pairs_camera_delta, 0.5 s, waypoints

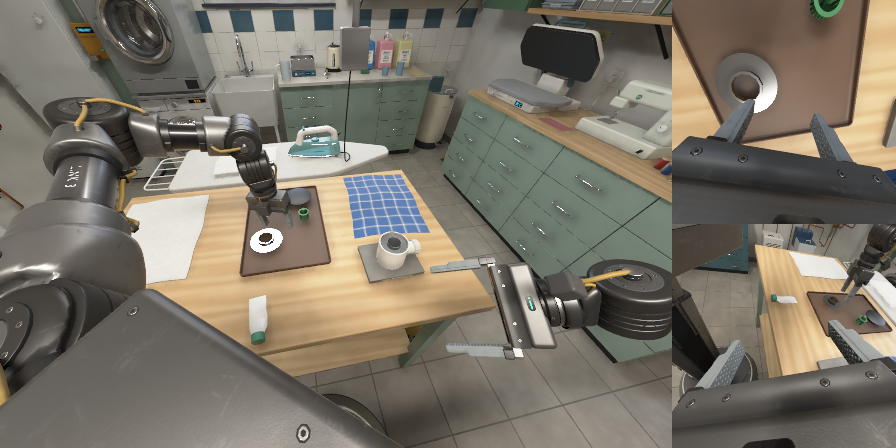R 182 136 370, -88 21 43, -6 -94 33, 110. L -185 -3 710, 8 67 74, 98 9 -19, 74. Base. Camera 622, 0 -69 -72

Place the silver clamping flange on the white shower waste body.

R: position x=+0 y=+0 z=+0 | L: position x=-62 y=+9 z=+24 rotation rx=-1.9 ry=-10.0 rz=-4.0 | base forward=+0 left=+0 turn_left=-0.1
